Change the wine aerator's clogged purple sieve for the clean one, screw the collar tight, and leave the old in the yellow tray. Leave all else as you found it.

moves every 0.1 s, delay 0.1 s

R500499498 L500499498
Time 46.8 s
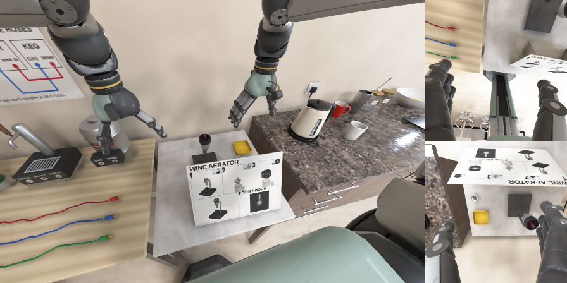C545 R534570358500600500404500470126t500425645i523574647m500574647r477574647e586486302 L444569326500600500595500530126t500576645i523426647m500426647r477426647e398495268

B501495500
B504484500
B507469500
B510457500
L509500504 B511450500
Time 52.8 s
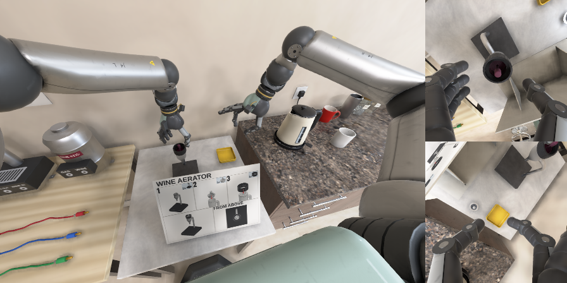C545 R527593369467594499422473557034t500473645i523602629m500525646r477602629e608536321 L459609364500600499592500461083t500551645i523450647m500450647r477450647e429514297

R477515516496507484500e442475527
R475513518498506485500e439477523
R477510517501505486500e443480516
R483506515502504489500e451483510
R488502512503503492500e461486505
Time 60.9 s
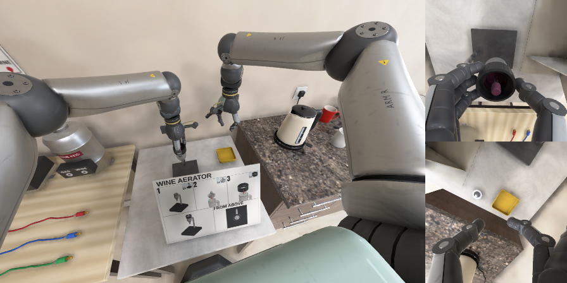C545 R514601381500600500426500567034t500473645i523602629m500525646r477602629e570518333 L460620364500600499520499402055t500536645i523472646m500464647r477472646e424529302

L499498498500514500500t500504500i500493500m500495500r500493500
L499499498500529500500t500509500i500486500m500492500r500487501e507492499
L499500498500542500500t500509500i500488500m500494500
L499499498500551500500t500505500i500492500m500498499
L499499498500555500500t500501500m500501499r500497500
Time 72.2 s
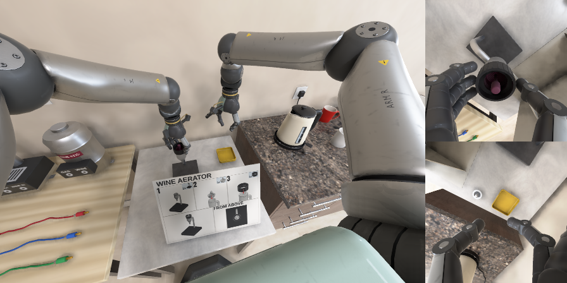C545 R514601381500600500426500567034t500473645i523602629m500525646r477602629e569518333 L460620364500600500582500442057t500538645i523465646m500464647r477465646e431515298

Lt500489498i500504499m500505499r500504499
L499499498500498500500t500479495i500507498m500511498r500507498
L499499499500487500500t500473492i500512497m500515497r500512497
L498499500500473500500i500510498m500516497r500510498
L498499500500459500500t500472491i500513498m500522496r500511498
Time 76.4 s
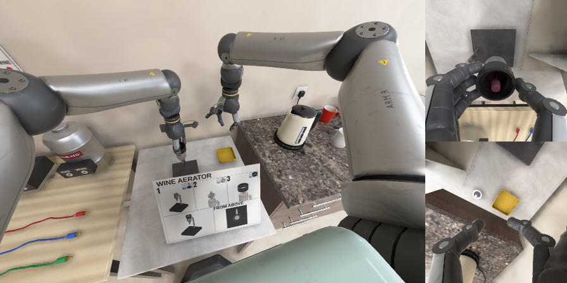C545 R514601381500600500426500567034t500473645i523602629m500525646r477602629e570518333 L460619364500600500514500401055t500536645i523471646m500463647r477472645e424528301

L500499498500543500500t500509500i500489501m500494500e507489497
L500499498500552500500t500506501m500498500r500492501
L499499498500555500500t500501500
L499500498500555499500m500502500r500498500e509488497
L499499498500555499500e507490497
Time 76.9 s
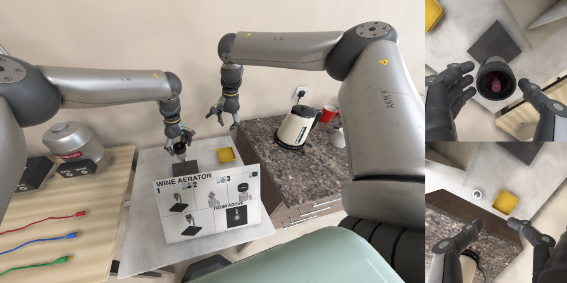C545 R514600381500600500426500567034t500473645i523602629m500525646r477602629e570518333 L460619364499600500438499422070t500544645i523459647m500457647r477460647e427522300

L499498498500556500500e505496499
L499500498500555500500e502502501
L499500499500555500500e502503501
L499499498500555500500e502502501
L499499498500554500500e502502501
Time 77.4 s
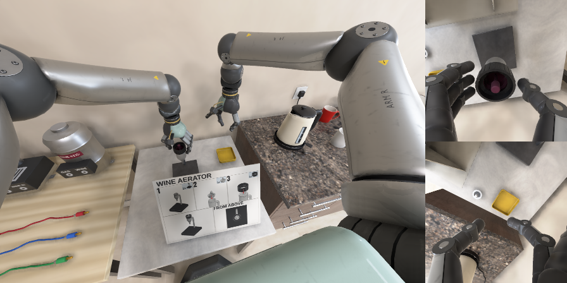C545 R514601381500600500426500567034t500473645i523602629m500525646r477602629e569518333 L460619364500600500401500514067t500543645i523459647m500458647r477459647e429519299

L500499498500547500500e502502501
L500499498500538500500e501504502
L500499499500522500500
L499499499500508500500
hold
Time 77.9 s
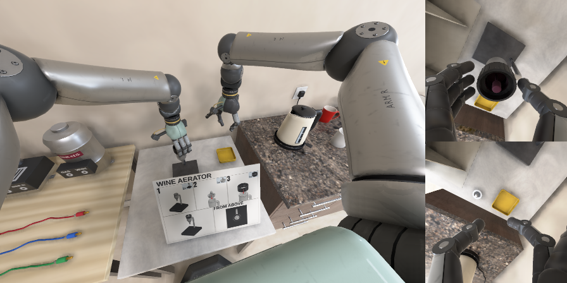C545 R514601381500600500426500567034t500473645i523602629m500525646r477602629e570518333 L460619364500600500438500579067t500543645i523459647m500458647r477459647e429519299

hold
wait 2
L499500498t500496500i500503500m500503500r500504500
L500501499t500493500i500507500m500507500r500507500
Lt500490500i500510500m500510500r500510500
Lt500489500i500511500m500511500r500510500
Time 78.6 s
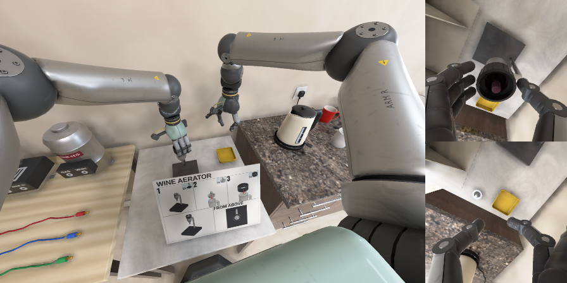C545 R514601381500600500426500567034t500473645i523602629m500525646r477602629e570518333 L460619364500600500439500579062t500541645i523461647m500461647r477462647e429519299

Lt500493499i500503499m500504499r500504499
L499499498500497500500t500484496i500506498m500508498r500506498
L499499498500482500500t500474492i500509497m500514496r500510497
L499499498500465499500t500473492i500510498m500516497r500510498
L500499497500452499500t500472491i500512498m500520496r500511498
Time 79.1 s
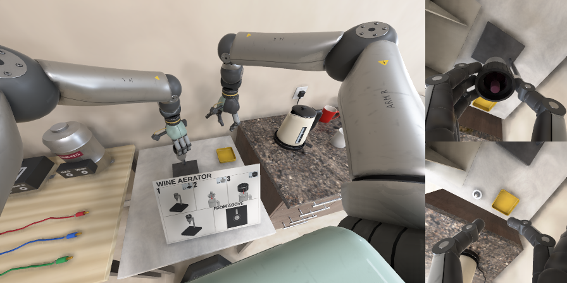C545 R514601381500600500426500567034t500473645i523602629m500525646r477602629e570518333 L460619365499600500431500572052t500534644i523471645m500464647r477472645e428520299

L500498497500446500500m500521496
L501498497500444501500
L501498497500443500500e500510503
L501498498500444500500e501505501
L501498498500444500500e504503502
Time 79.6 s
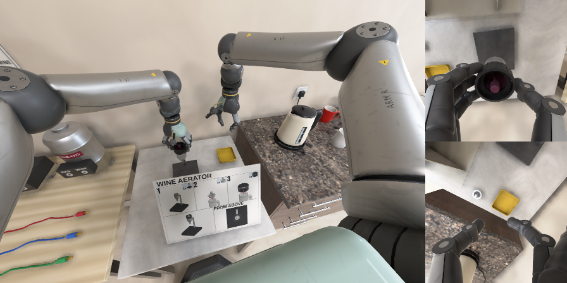C545 R514601381500600500426500567034t500473645i523602629m500525646r477602629e570518333 L460619364500600500401500484051t500533644i523473646m500464647r477473645e425526301

L501498498500444500500e504502502
L501498499501444500500e503500501
L501498499501444501500e504501501
L501497499500445500500e505500501
L501496500500449500500
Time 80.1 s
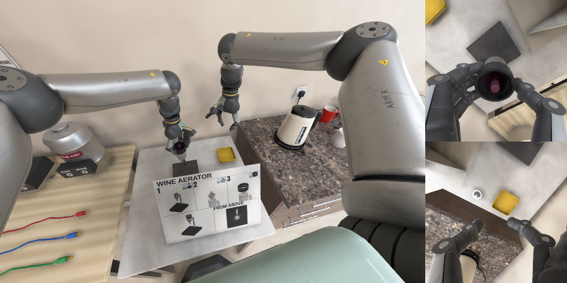C545 R514600381500600500426500567034t500473645i523602629m500525646r477602629e570518333 L460619364500600500464500407051t500533644i523473646m500464647r477473645e425527301

L500496500500457500500
L499499499500475500500
L498500498500491500500
hold
hold
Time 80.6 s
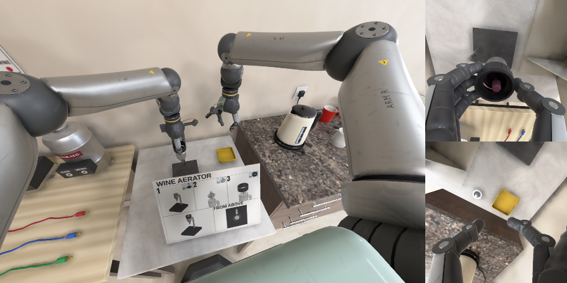C545 R514601381500600500426500567034t500473645i523602629m500525646r477602629e570518333 L460618364500600499526499403051t500533644i523472646m500464647r477473645e424529301

hold
hold
L500492499
R498499498 L499484499e506489498
R490500495e488497501 L498473497e507478494
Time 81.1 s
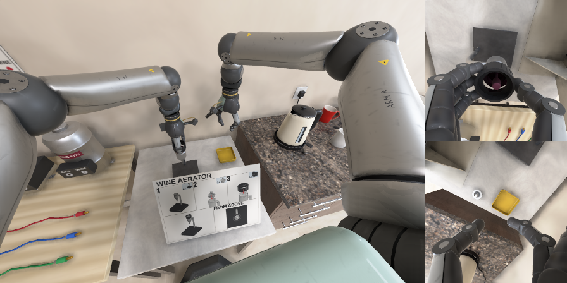C545 R514601381500600500426500567034t500473645i523602629m500525646r477602629e570518333 L460616365500600500525500403051t500533644i523472646m500464647r477473645e424528301

R480501492e480492500 L493466495e503475491
R468501489e471489499 L476469492e488480489
R459500488500501500500e465493500 L460477488e475480485
R454502486e462495500 L450486486e470482482
R454503485e462496498 L449493485e468489483
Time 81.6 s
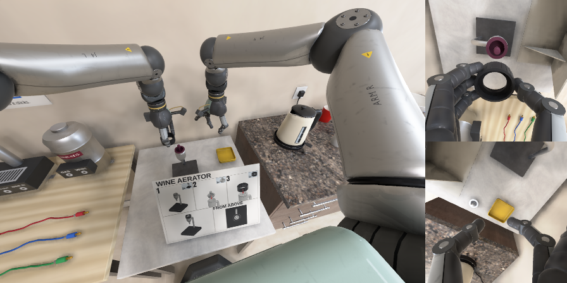C545 R499601377500600500427500568034t500473645i523602629m500525646r477602629e559514333 L448602361500600500525500403051t500533644i523472646m500464647r477473645e418516295

R456503484e463500498 L449498484e467495484
R458502484e464504499 L450500484
R457503484 L450501483
R457503485 L451502482
R460503486 L456502484
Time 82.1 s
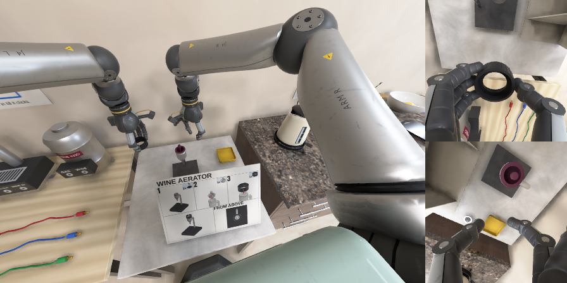C545 R475604369500600500427500568034t500473645i523602629m500525646r477602629e540513331 L421602353500600500525500403051t500533644i523472646m500464647r477473645e400512284

R466502488 L464502486
R474501491 L472501490
R483500493 L481501493e494500494
R492500496 L491500496
hold
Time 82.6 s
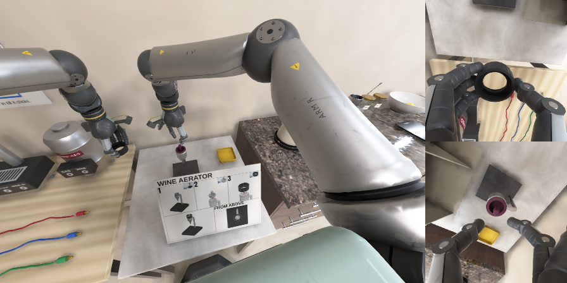C545 R460605364500600500427500568034t500473645i523602629m500525646r477602629e526517329 L405603348500600500525500403051t500533644i523472646m500464647r477473645e390512276

L502498499500500501500
hold
hold
hold
R502499499 L502499499
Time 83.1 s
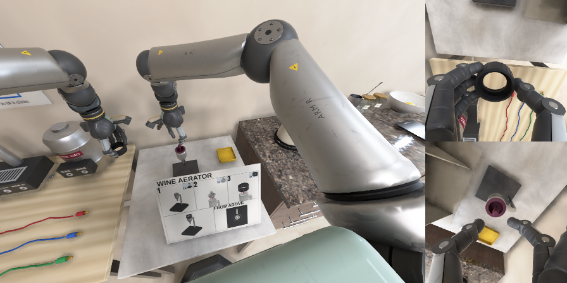C545 R460605364500600500427500568034t500473645i523602629m500525646r477602629e525517329 L404603347500600500525500403051t500533644i523472646m500464647r477473645e390512276

R504499499 L503499499
hold
hold
R501499499 L502499499
R501499499
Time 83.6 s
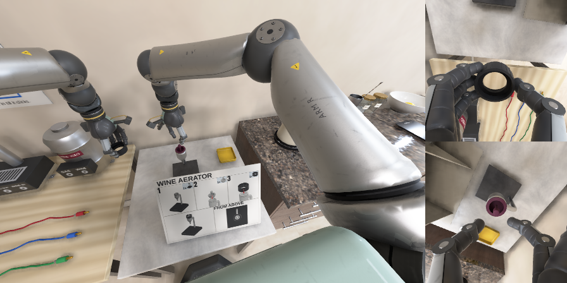C545 R460605364500600500427500568034t500473645i523602629m500525646r477602629e526517329 L405603347500600500525500403051t500533644i523472646m500464647r477473645e390512276

R501502499t500504500m500497500
R502507499t500503499m500496499
R502512500t500511497i500497503m500484495r500497503
R501516500t500502500i500501500m500499500r500501500e496508502
R501517499t500505499i500499501m500494499r500499501
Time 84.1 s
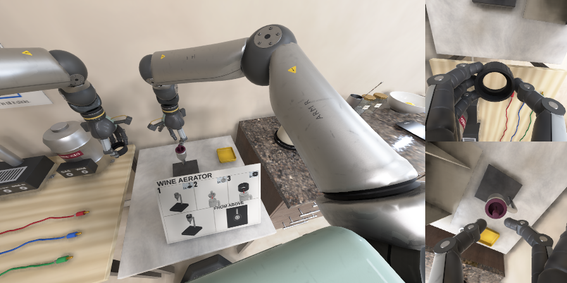C545 R460609365500600500427500568021t500478644i523602630m500517644r477602630e526519330 L405603347500600500525500403051t500533644i523472646m500464647r477473645e390512276

R502514499t500512496i500495504m500485494r500495504
R501511499t500499501i500500499m500503502r500500499
R501508499
R501505499t500493503i500505496m500513505r500505496
hold
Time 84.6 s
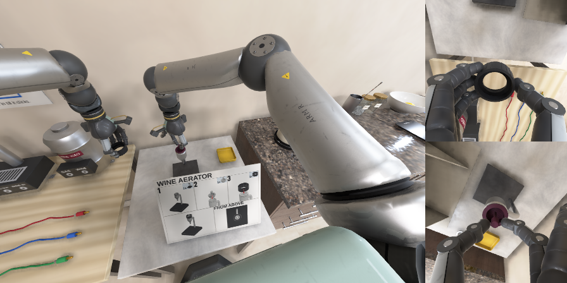C545 R460615365500600500427500568019t500480644i523597634m500517646r477597634e525522331 L405603347500600500525500403051t500533644i523472646m500464647r477473645e390512276

Ri500504496m500502500r500504496
Rt500499500i500503497r500503497
Ri500503497r500503497
Rt500504500i500503497m500496500r500503497
R503499498t500506500m500495500
Rm500495500
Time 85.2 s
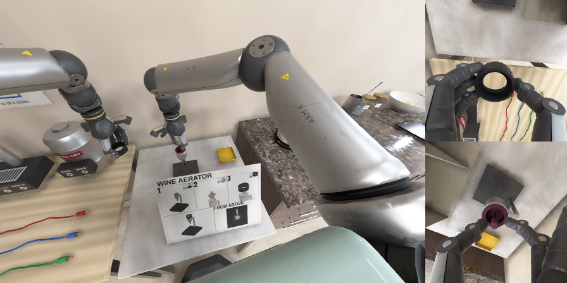C545 R460616365500600500427500568024t500478645i523599632m500520647r477599632e525522331 L405603347500600500525500403051t500533644i523472646m500464647r477473645e390512276

Rt500506500m500495500
Rt500506500m500495500
Rt500505500m500495500
Rt500505498m500493497 Lt500473492i500512496r500511497
Rt500513494i500501499m500479490r500501499
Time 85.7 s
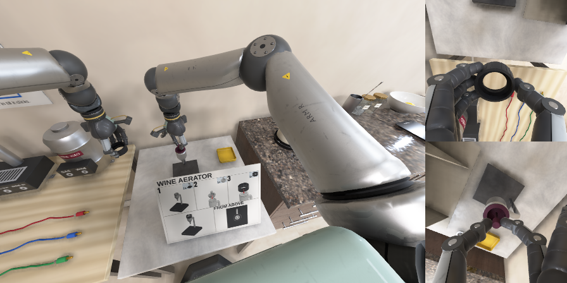C545 R461616365500600500427500568010t500486645i523599633m500514647r477599633e525522331 L405603347500600500525500403051t500533644i523472646m500464647r477473645e390512276

Rt500521488i500498502m500468481r500498502
Rt500520489i500495504m500471483r500495504
R502496499t500520490i500494504m500470483r500494504
R502490498t500520490i500494504m500468482r500494504
R503482499t500521489i500495504m500467480r500495504
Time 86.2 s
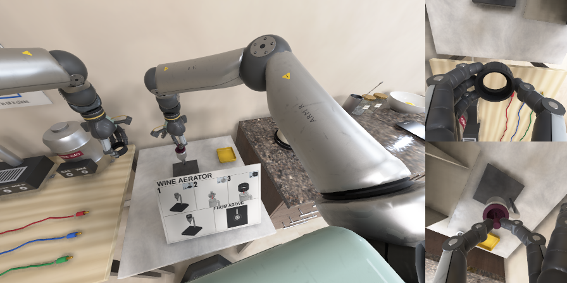C545 R461615365500600500427500568006t500488644i523594637m500512646r477594637e525522331 L405603347500600500525500403051t500533644i523473645m500464647r477473645e390512276

R504473500i500493504r500493504
R512476505
R526495514
R536514521i500496502r500496502e520506509
R538524523i500495502r500495502
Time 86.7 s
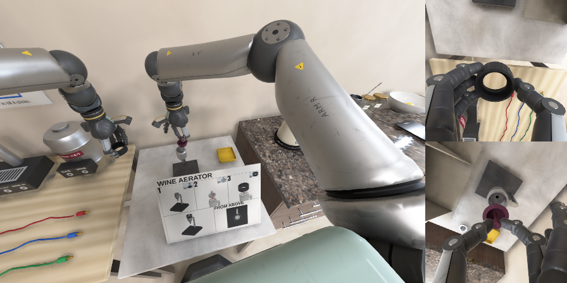C545 R466607368500600500426500568006t500488644i523585642m500512646r477585642e530517331 L405603348500600500525500403051t500533644i523473645m500464647r477473645e390512276

R537527521 L502499500
R535528519i500496502r500496502
R533527519
R533528519
R533529520
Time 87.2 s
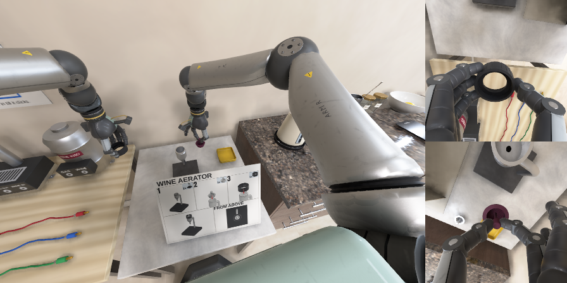C545 R484621380500600499427500568006t500488644i523579644m500512646r477579644e542524336 L405603347500600500525500403051t500533644i523473645m500464647r477473645e390512276

R533530520
R533530520e512528508
R534529519e514530507
R534529518e510527505
R533529518e505528504
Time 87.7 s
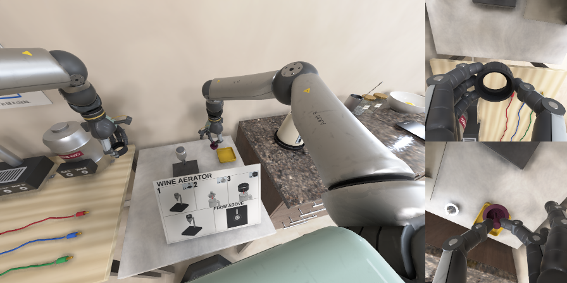C545 R502638391500600499427500568006t500488644i523579645m500512646r477579645e550537340 L405603347500600500525500403051t500533644i523473645m500464647r477473645e390512276

R532527517e503528503
R527523515e501524503
R522519512e498522502
R518516509e496521501
R513510506e495516500
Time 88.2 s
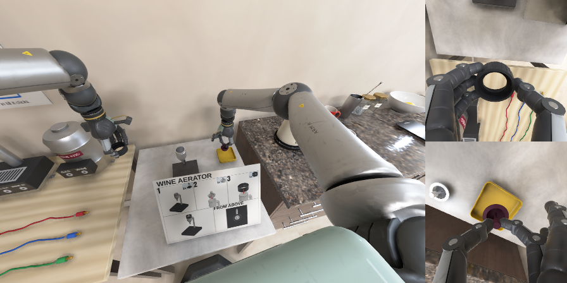C545 R517652401500600499426500568006t500488644i523579645m500512646r477579645e553550342 L405603347500600499525500403051t500533644i523473645m500464647r477473645e389512276

R506504502
hold
hold
hold
hold
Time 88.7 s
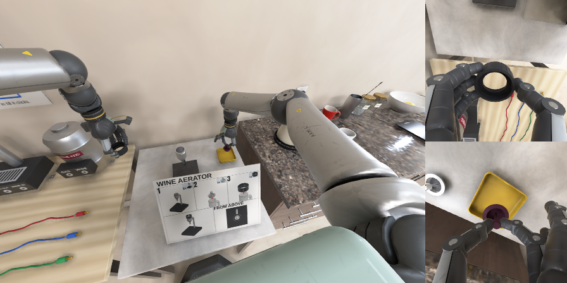C545 R520655403500600500427500568006t500488644i523579645m500512646r477579645e554553342 L405603347500600500525500403051t500533644i523473645m500464647r477473645e389512276

R500507498
R500516497
R500521497
R500521498
R501520498
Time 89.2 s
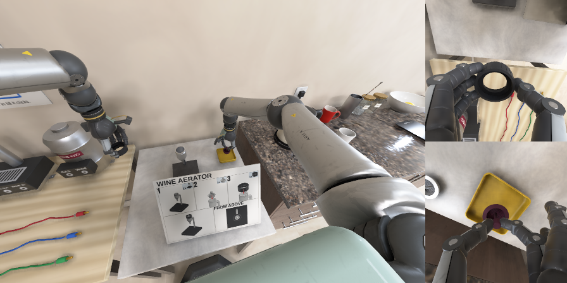C545 R520662403500600500427500568006t500488644i523579645m500512646r477579645e552557342 L405603347500600500525500403051t500533644i523473645m500464647r477473645e389512276

R502517498
R501512499
R501508498
R501503498
R501500498
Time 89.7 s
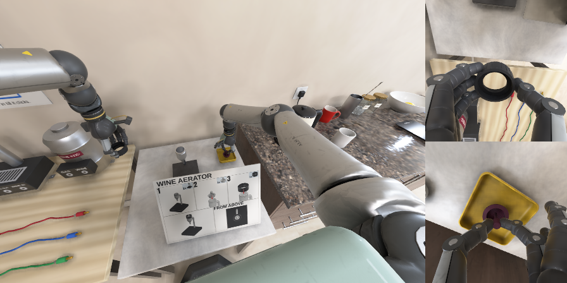C545 R521670403500600500427500568006t500488644i523579645m500512646r477579645e549564341 L405603347500600500525500403051t500533644i523473645m500464647r477473645e390512276

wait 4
Rt500520490i500499500r500499500 Li500511498
R501498497
hold
hold
R500499498
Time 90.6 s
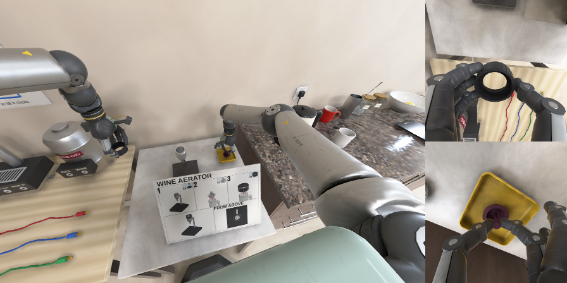C545 R521670403500600500427500568006t500488644i523578645m500512646r477578645e549564341 L405603347500600500525500403051t500533644i523472646m500464647r477473645e390512276

Rt500515493m500474486
Rt500505498m500490496
R501498498t500499500m500500501
Rm500501500
hold
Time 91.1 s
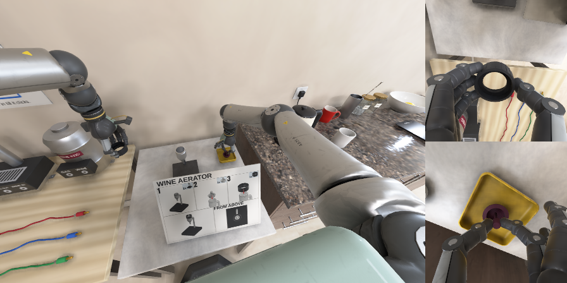C545 R521670403500600500427500568008t500487644i523578645m500513646r477578645e549564341 L405603347500600500525500403051t500533644i523472646m500464647r477473645e390512276

Rt500499500m500500499
Rt500497499m500502499
Rt500492500i500508496m500506500r500508496
R500497498t500488500i500514492m500511500r500514492
R500490498i500514492r500514492
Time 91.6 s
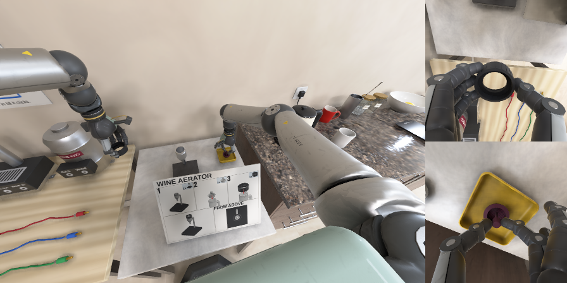C545 R521670403500600500427500568015t500484644i523579644m500516646r477579644e549564341 L405603347500600500525500403051t500533644i523472646m500464647r477473645e390512276

R501482497i500513491m500506500r500513491
R505474490i500510493r500510493
R509471481i500508494r500508494e531475501
R514479470e540478499
R517490462i500504497r500504497e542484496
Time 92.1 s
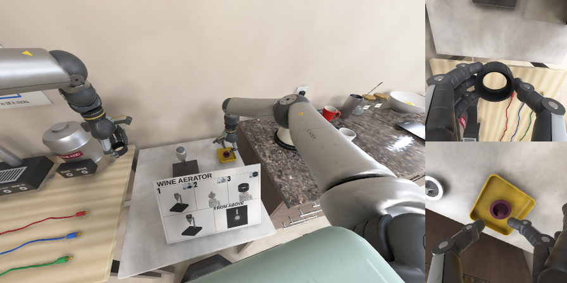C545 R522660399500600500427500568034t500474644i523597633m500525646r477597633e559555342 L405603347500600499525500403051t500533644i523472646m500464647r477473645e390512276

R520498457i500503498r500503498
R520501458i500503498r500503498
R519503460
R516503465
R512502472
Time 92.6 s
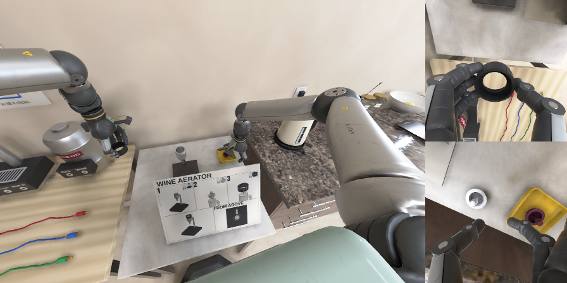C545 R532659379500600500427500568034t500473644i523602629m500525646r477602629e583550337 L405603348500600499525500403051t500533644i523472646m500464647r477473645e389512276

R509501479
R505501489
hold
hold
hold
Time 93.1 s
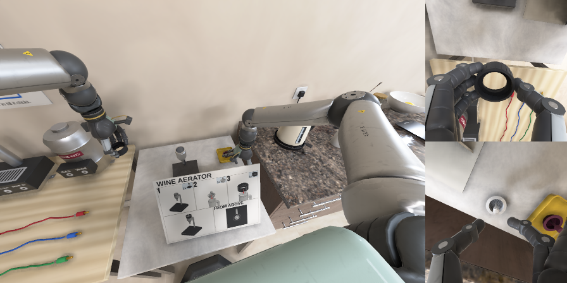C545 R536660370500600500427500568034t500473644i523602629m500525646r477602629e590551335 L405603348500600500525500403051t500533644i523472646m500464647r477473645e389512276

hold
hold
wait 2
R499499500
hold
R500499499
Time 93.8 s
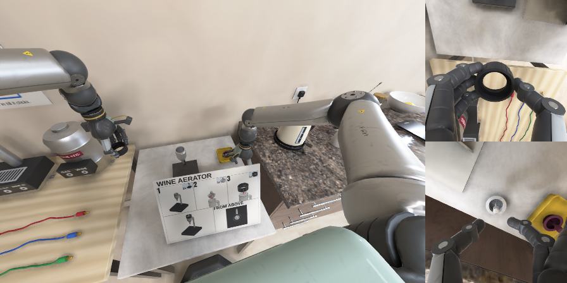C545 R536660370500600500427500568034t500473644i523602629m500525646r477602629e590551335 L405603348500600500525500403051t500533644i523472646m500464647r477473645e389512276

hold
R500502498t500502500m500497500e496499502
R499508498t500504500m500495500
R499514498m500496500
R500518498t500500501m500499500
R500517499t500506499i500498502m500490497r500498502
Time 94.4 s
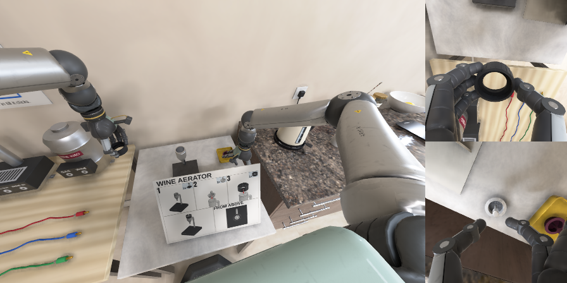C545 R536663370500600500427500568028t500476644i523602629m500521646r477602629e589552335 L405603348500600500525500403051t500533644i523472646m500464647r477473645e389512276

R501514499t500500501i500500499m500499500r500500499 Lt500474493i500512497r500512497
R501511499t500503499i500499500m500496499r500499500
R500508499t500500501i500500499m500504502r500500499
R499504499m500503501
Ri500502498r500502498
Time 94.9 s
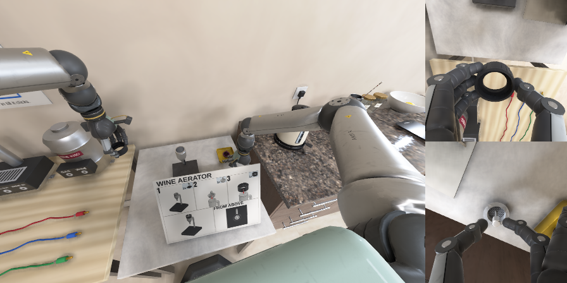C545 R536671370500600500427500568022t500478644i523599633m500518646r477599633e587556336 L405603348500600500525500403051t500533645i523472646m500464647r477474645e389512276

R500500498
hold
Ri500502498r500502498
Rt500504500i500506495m500496500r500506495
Rt500506500m500495500
Rm500495500
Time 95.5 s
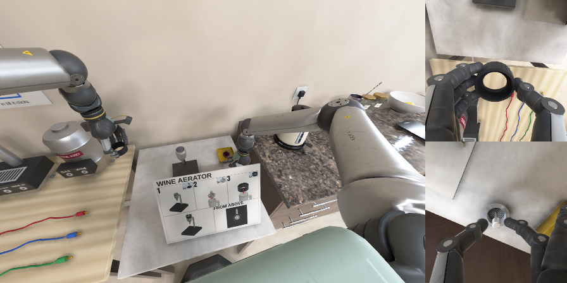C545 R536671370500600500427500568022t500479645i523598633m500519647r477598633e587556336 L405603348500600500525500403051t500533645i523472646m500464647r477474645e389512276

Rt500506500i500503497m500495500r500503497
Rt500506500m500495500
Rm500495500
Rt500506498i500499500m500492497r500499500
Rt500515493i500495504m500478489r500495504
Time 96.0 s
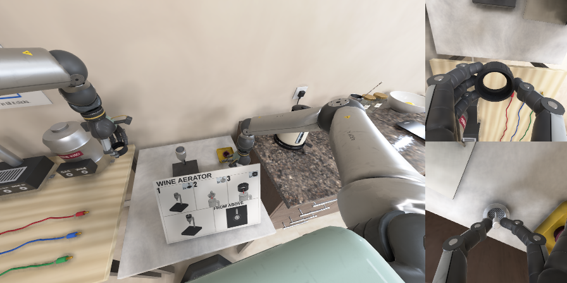C545 R536671370500600500427500568010t500486646i523602629m500514647r477602629e587556336 L405603348500600500525500403051t500533645i523472646m500464647r477474645e389512276

R500496499t500521489i500494505m500469482r500494505
R500489499t500518490i500494505m500473485r500494505
R497479499t500518491i500494505m500473486r500494505
R494468498i500493505r500493505e501482501
R488460496t500518491i500493504m500471484r500493504e498478501
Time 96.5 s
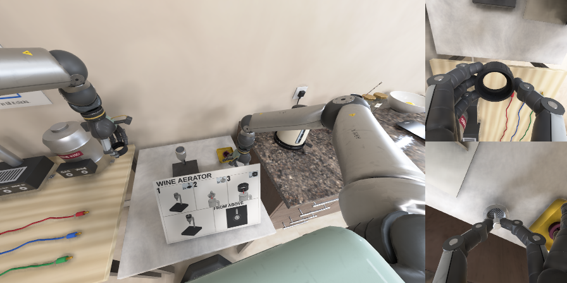C545 R535665370500600500426500568006t500488644i523595636m500512646r477595636e588554335 L405603347500600499525500403051t500533645i523472646m500464647r477474645e389512276

R479456496501500500500i500493504r500493504e494478502
R471457496i500493504r500493504e487479504
R466460498500500500500i500494504r500494504
R462463498i500494503r500494503
R460466499500500501500i500494503r500494503
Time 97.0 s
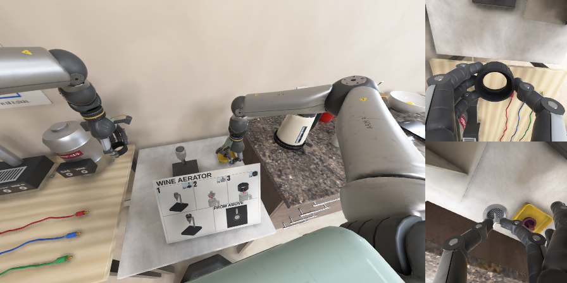C545 R522643368499600501426499568006t500488644i523585642m500512646r477585642e584542336 L405602348500600499525500403051t500533645i523472646m500464647r477474645e389512276

R459467498i500494503r500494503e466479506
R458468496e463473504
R458468496e462478503
R459468496501500500500e462478500
R458467497e461475496
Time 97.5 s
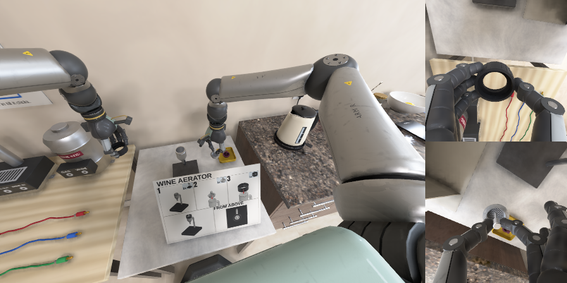C545 R499626367498600501427498568006t500488644i523578645m500512646r477578645e567532339 L405603348500600500525500403051t500533645i523472646m500464647r477474645e390512276

R459467497501500501500e461479495
R460468496e462478492
R460468496e460479490
R460470496e460484489
R460472495501499501500e460489489
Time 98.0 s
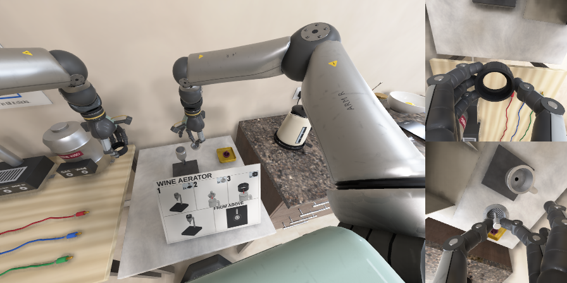C545 R477609366498600502427497568006t500488644i523578645m500512646r477578645e547518335 L405603348500600500525500403051t500533645i523472646m500464647r477474645e390512276

R464479496e463494490
R471491498500500501500e469502493
R482501499e478505496
R493510499e489508500
R500513499
